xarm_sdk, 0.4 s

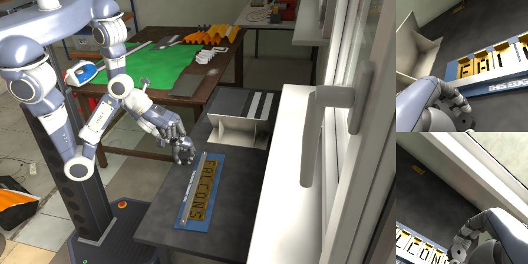R 421 -74 968, 12 1 -99, 99 3 12, 21, tips 16 27 124, 24 63 126, 7 63 125, -10 43 56, -22 42 51. L 380 86 740, 1 0 -100, -86 -51 0, 23, tips 15 -25 125, 24 -61 126, 7 -64 126, -10 -40 66, -22 -39 60. Base. Camera 794 -834 1579, -29 77 -57, 95 30 -7
right.set_servo_cartesian([421.3, -73.7, 968.3, 173.0, -0.1, 91.8])
right.set_gripper_position(185)
right.move_thumb(15.6, 27.0, 124.1)
right.move_index(23.8, 63.2, 125.7)
right.move_middle(6.7, 62.6, 125.3)
right.move_ring(-9.9, 43.1, 56.2)
right.move_little(-21.7, 41.6, 51.2)
left.set_servo_cartesian([380.2, 85.9, 740.1, -179.8, -0.4, -59.1])
left.set_gripper_position(200)
left.move_thumb(14.9, -24.8, 124.5)
left.move_index(24.2, -61.4, 125.8)
left.move_middle(6.5, -63.5, 125.8)
left.move_ring(-9.8, -40.1, 66.2)
left.move_little(-21.6, -39.3, 59.6)
base.move(0.0, 0.0, 0.0)

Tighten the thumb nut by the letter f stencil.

right.set_servo_cartesian([421.3, -73.7, 968.4, 173.1, -0.1, 91.8])
right.set_gripper_position(53)
right.move_thumb(16.9, 39.0, 121.0)
right.move_index(22.7, 57.0, 123.4)
right.move_middle(6.2, 58.5, 123.3)
right.move_ring(-10.0, 43.0, 55.9)
right.move_little(-21.2, 41.1, 51.6)
left.set_servo_cartesian([380.6, 86.8, 753.4, -179.8, -0.4, -59.1])
left.set_gripper_position(53)
left.move_thumb(16.0, -34.0, 122.5)
left.move_index(23.2, -57.7, 124.8)
left.move_middle(6.5, -59.4, 123.7)
left.move_ring(-9.8, -40.2, 63.2)
left.move_little(-20.6, -39.3, 56.6)
